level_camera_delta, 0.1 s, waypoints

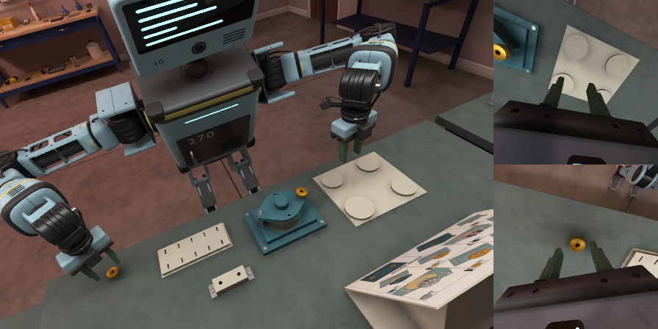R -493 630 348, 0 100 0, 67 0 74, 50. L 206 524 572, 0 100 0, 85 0 52, 44. Base. Camera 676, -11 67 74, 99 16 0

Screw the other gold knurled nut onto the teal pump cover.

R502506502500500500503 L499499500500500500500 B500500500
